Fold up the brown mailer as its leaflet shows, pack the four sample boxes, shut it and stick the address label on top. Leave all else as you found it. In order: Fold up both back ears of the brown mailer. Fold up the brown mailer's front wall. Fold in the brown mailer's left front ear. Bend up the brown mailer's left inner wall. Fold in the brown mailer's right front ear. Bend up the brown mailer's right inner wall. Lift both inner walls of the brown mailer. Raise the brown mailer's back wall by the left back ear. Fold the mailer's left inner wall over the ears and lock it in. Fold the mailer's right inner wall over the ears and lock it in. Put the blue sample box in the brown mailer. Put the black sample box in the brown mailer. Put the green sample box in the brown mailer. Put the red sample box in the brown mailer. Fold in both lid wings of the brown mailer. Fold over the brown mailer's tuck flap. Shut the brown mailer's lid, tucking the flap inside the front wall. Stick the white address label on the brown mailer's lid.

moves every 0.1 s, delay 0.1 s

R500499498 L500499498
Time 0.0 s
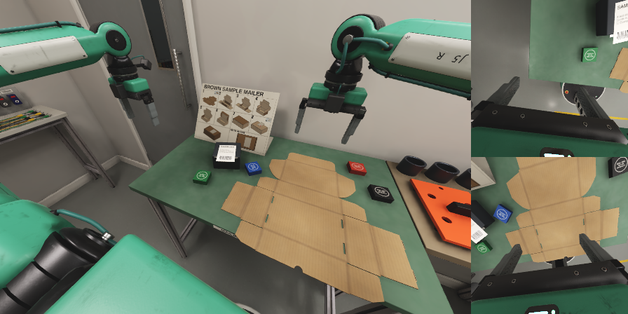C539 R556560345500600500589500455110e613517273 L419561371500600500590500456110e361520299 E527539

E490504
E464512
E433522
R501499499 E410530
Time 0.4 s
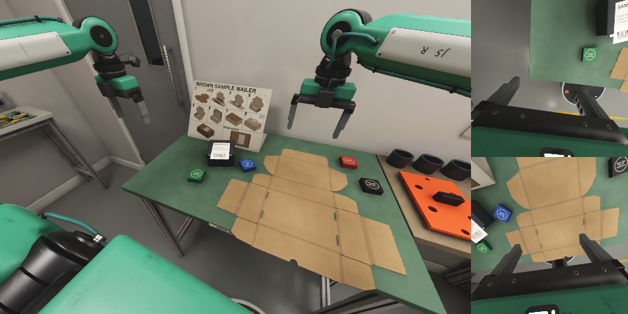C541 R547560349500600500592500461110e609517281 L408560365500600500593500462110e356520289 E523540

E408531
E428524
hold
hold
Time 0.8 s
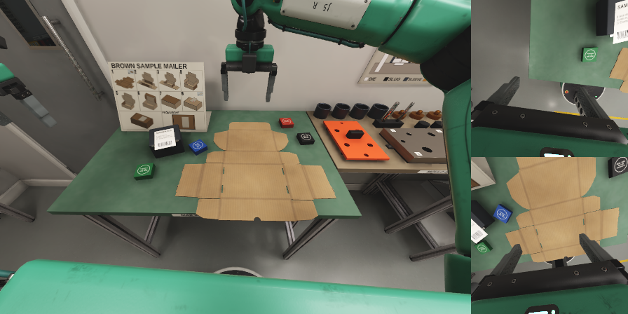C548 R502557361500600500600500496110e584514319 L366558327500600500600500497110e344517238 E502547

hold
hold
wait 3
R501498499 L501497499
R501493499e499495501 L501492499e501492502
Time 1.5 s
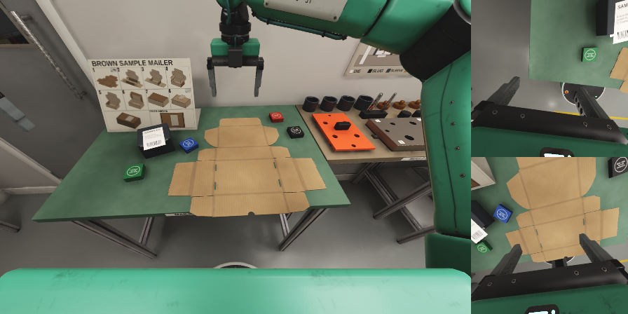C548 R497557361500600500600500500110e581514322 L363558322500600500600500501110e344517232 E500548

R501486498e499487501 L501485499e500485502
R502479498e499480501 L501478498e500479502
R502474498e498478500 L502474498e501476502
R501472499e497478500 L502473499e502475502
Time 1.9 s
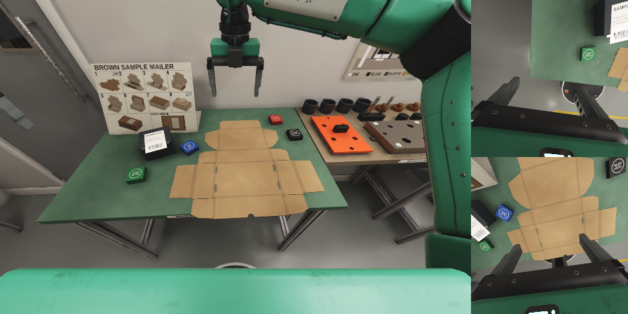C548 R497557361500600500600500500110e581514322 L363557322500600500600500501110e344517232 E500548

R501475499e497480501 L501475499e501477502
R501478499e498480501 L501477499e500478502
R501479499e499480501 L501478499e500478502
R501478499e498479501 L501477498e501477502
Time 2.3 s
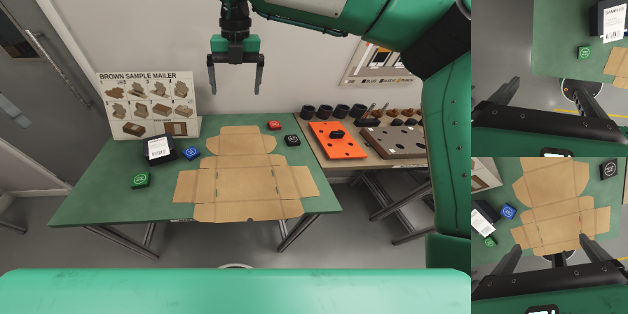C548 R497555361500600500600500500110e580512322 L363556322500600500600500501110e344515232 E500548

R501478499e498480501 L501478498e500478502
R501478499e498480501 L501478499e500478502
R501478499e499479501 L501478499e501477502
R501478499e499479501 L501477499e501477502
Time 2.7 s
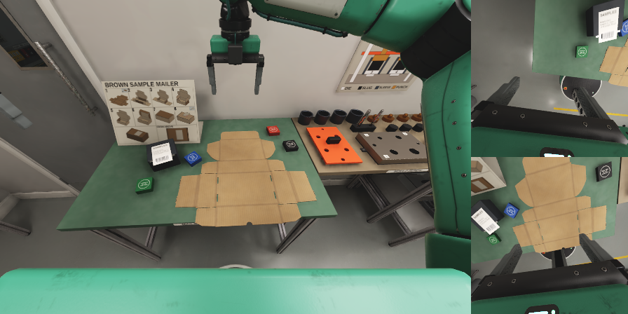C548 R497555361500600500600500500110e580514322 L363556322500600500600500501110e344516232 E500548

R502479498e499480501 L501479498e500479502
R502484498e500482502 L501484498e499482502
R501491499e499489502 L502490498e499488502
R501497499 L502496499
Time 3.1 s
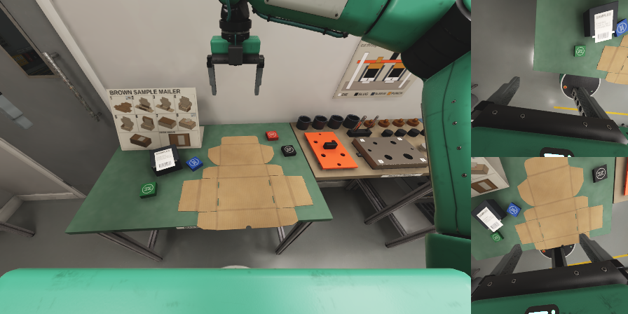C548 R497556361500600500600500500110e581513322 L363556322500600500600500501110e344516232 E500548

hold
hold
L501498498
hold
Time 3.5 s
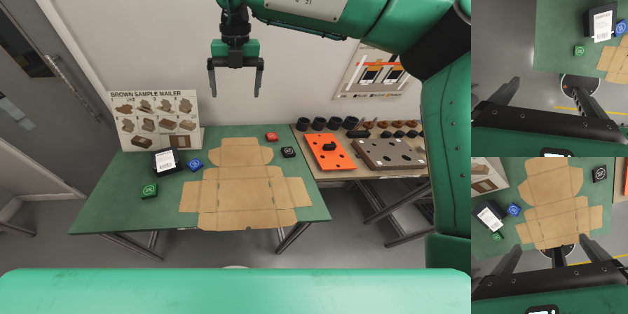C548 R497557361500600500600500500110e581514322 L363558322500600500600500501110e344517232 E500548

B496497501
B485490504
B471481508
B461474511
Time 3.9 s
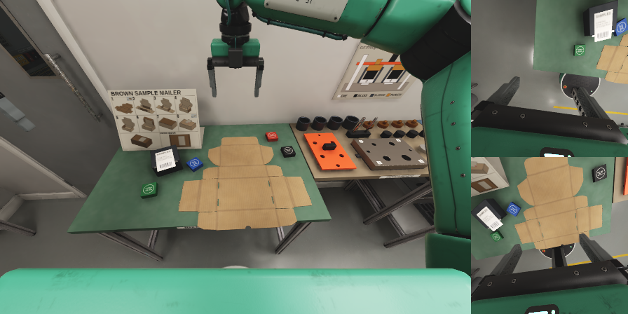C549 R498558360501600499600499500110e582514320 L363558322500600500600500501110e345517230 E500548

B458472511
B460474510
B469479508
B483488505
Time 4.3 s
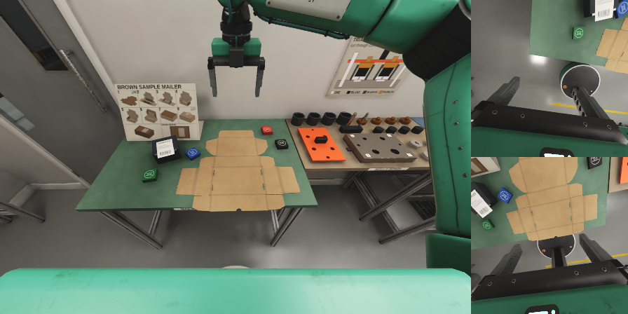C548 R497556361500600501600500500110e580514323 L363556322499600501600501501110e343517233 E500548

hold
hold
hold
hold
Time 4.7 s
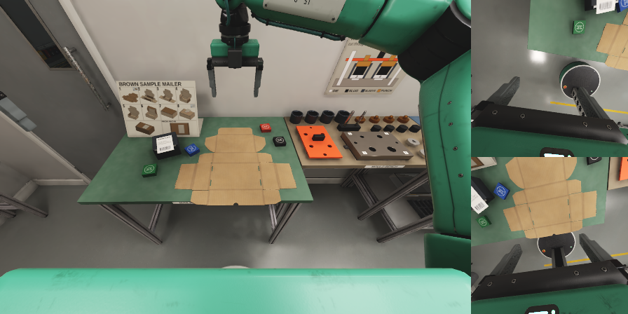C548 R497558362500600500600500500110e580514322 L362558323500600500600500501110e344517232 E500548

hold
hold
hold
hold
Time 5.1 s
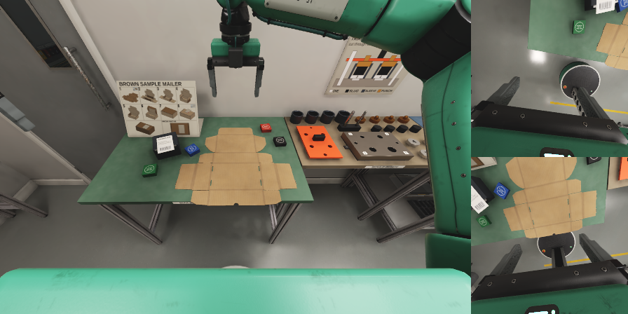C548 R497557361500600500600500500110e581514322 L363557322500600500600500501110e344517232 E500548

hold
hold
hold
L501500497
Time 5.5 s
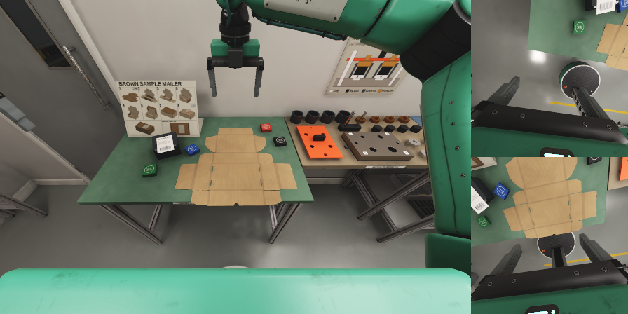C548 R497557361500600500600500500110e581514322 L363558322500600500600500501110e344517231 E500548

L498503497500499500500
L494507496
L491511495499498500500
L490515493499497499500e493518499
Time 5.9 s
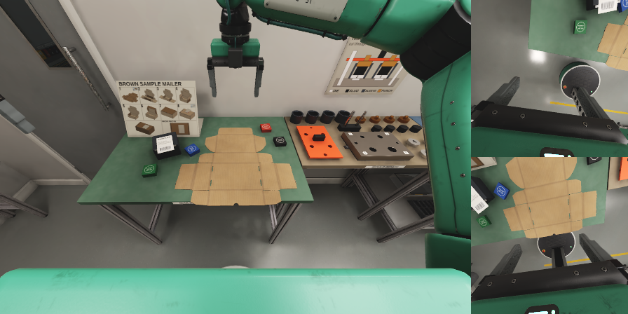C548 R497557361500600500600500500110e581514322 L361559321500600500600500502110e343519231 E500548

L489519493499497499500e491525499
L489524493499497499500e490530500
L491528495498496498500e490533501
L494532497498496497500e491535505
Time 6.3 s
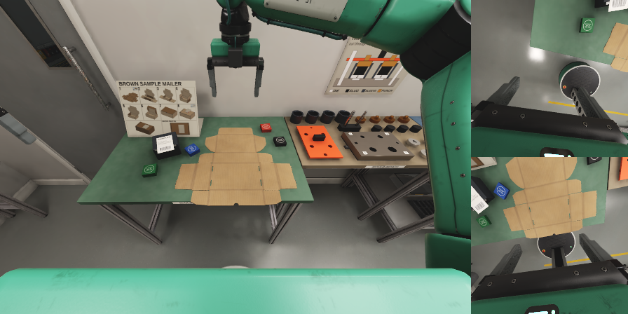C548 R497557361500600500600500500110e581514322 L356568319502600498600498506110e339529230 E500548

L499535501498496497500e492538509
L505537506499497496500e493542514
L512540511499497494500e494546519
L520540517499497493500
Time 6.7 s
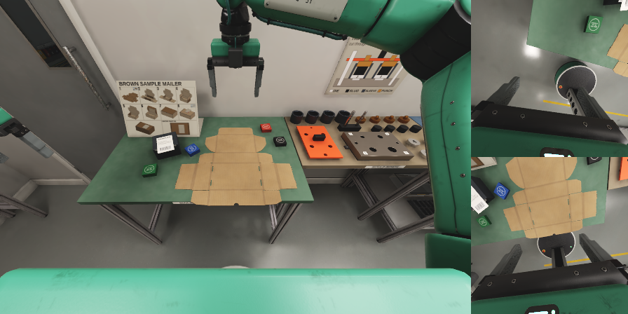C548 R497557361500600500600500500110e581514322 L355581320506600496599494512110e336545232 E500548

L529539522499497492500e499549532
L538537527499498491500e503546536
L546533532499499491500e507540542
L553527534499500493500e511533548
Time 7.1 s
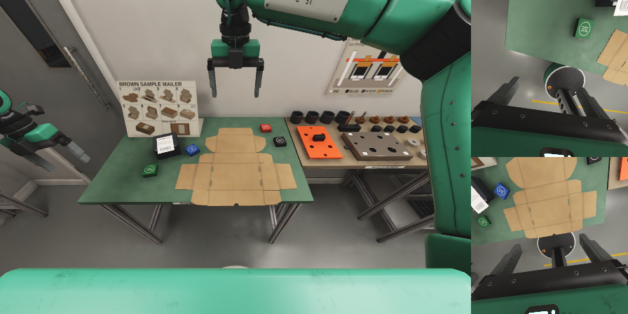C548 R497557361500600500600500500110e581514322 L366601330520598495597482516110e336564243 E500548

L559523535499501494500e514528549
L562518534499502496500e517520551
L564513532499502497500e521514554
L565507530500503499500e524506555
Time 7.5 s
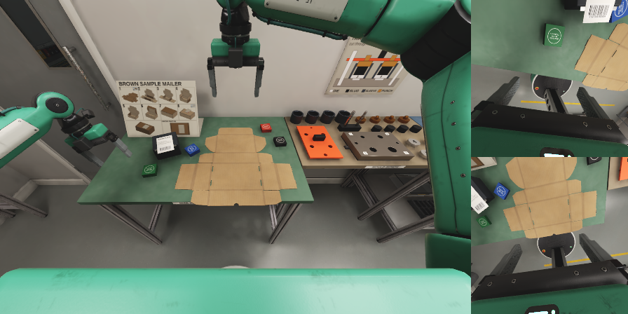C548 R497557361500600500600500500110e581514322 L389611345528596492595473516110e341575264 E500548

L565503528501504501500e526498554
L562500525501504504500e528493552
L558497521502504505500e529486549
L554495517502504506500e529482544
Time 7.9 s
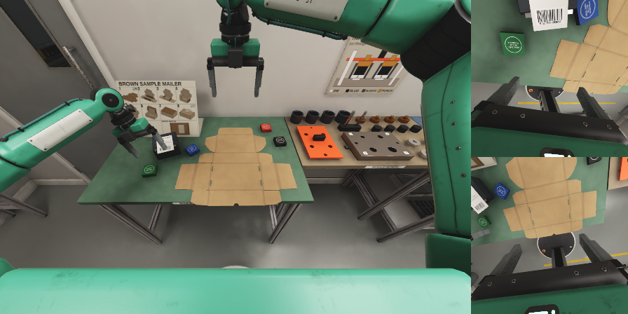C548 R497557361500600500600500500110e581514321 L416614358526596490596475511110e352575286 E500548

L548494514503503507500e529481539
L543493512503503507500e529479535
L538493511504503507500e527476530
L532492509504502507500e527475527
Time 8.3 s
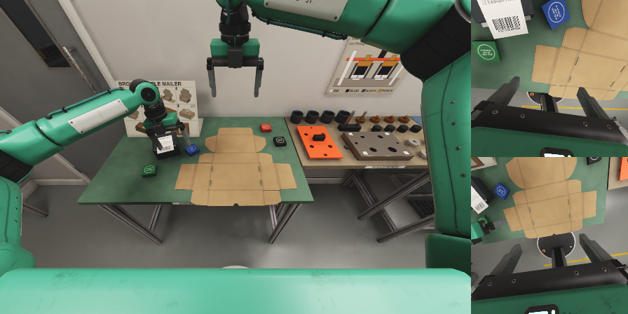C548 R497557360500600500600500500110e580514321 L436612365516598492599484505110e363567303 E500548

L527493507504502507500e524478522
L521493506504501507500e521480517
L516494505503501506500e517483513
L513495503503501504500e514486510
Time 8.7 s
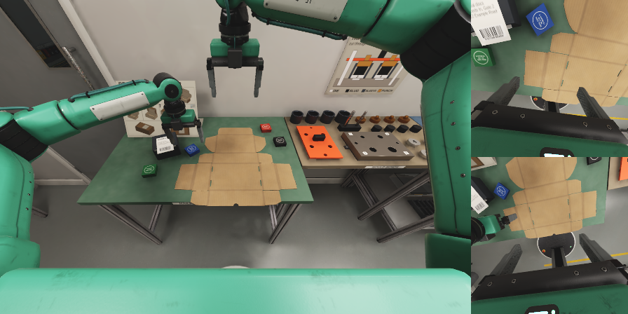C548 R497557360500600500600500500110e580514321 L447610368506600496600494502110e373557312 E500548

L509496502502500503500e512490508
L505498500501500502500e508494505
L503498500e503499502
hold
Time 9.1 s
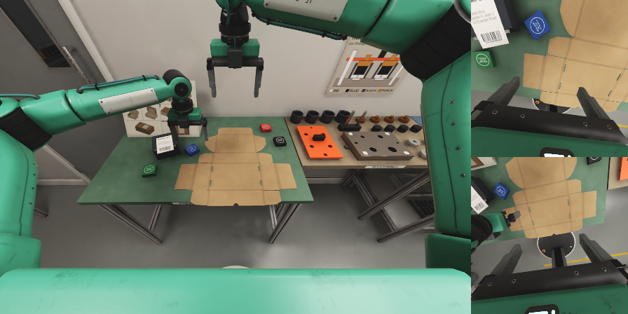C548 R497557360500600500600500500110e580514321 L451608370500600500600500502110e377551315 E500548

hold
hold
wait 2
L501498498
L501498497
